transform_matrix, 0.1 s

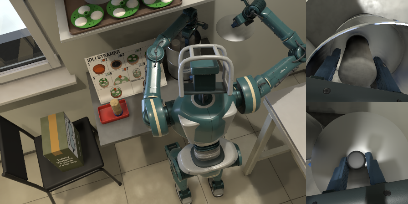R 465 -326 337, 47 18 -86, 37 -93 0, 31. L 525 -89 222, 0 0 -100, -72 69 0, 58. Base. Camera -614 245 1491, 53 -3 -84, -22 -97 -11
right matrix: 0.804 0.368 0.467 0.465 0.319 -0.930 0.185 -0.326 0.502 0.000 -0.865 0.337; gripper: 0.031
left matrix: -0.695 -0.719 0.001 0.525 -0.719 0.695 -0.001 -0.089 0.000 -0.002 -1.000 0.222; gripper: 0.058
base: 0.000 0.000 0.000

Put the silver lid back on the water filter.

right matrix: 0.803 0.370 0.467 0.465 0.320 -0.929 0.186 -0.326 0.503 0.000 -0.864 0.337; gripper: 0.000
left matrix: -0.696 -0.718 0.001 0.525 -0.718 0.696 -0.001 -0.089 0.000 -0.002 -1.000 0.222; gripper: 0.018
